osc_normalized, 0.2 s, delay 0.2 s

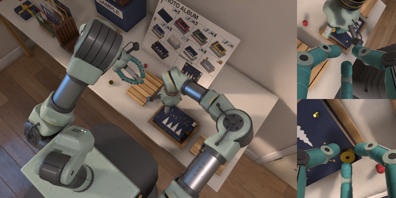R 467 22 858, 0 0 -100, 89 45 0, 26, tips 0 -20 146, 18 11 146, -19 11 147. L 408 140 1035, 17 -73 -67, -38 -67 63, 19, tips 0 18 147, 15 -9 147, -15 -9 147. Base. Camera 84 -161 1802, 33 26 -91, 65 -76 2

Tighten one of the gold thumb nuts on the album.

[0.000, 0.000, 0.000, 0.000, 0.000, 0.000, 0.80, 0.000, 0.029, 0.000, 0.004, 0.000, -0.004, -0.003, 0.003, -0.004, 0.000, 0.000, 0.000, 0.000, 0.000, 0.000, 0.72, 0.000, 0.000, 0.000, 0.000, 0.000, 0.000, 0.000, 0.000, 0.000, 0.000, 0.000, 0.000]
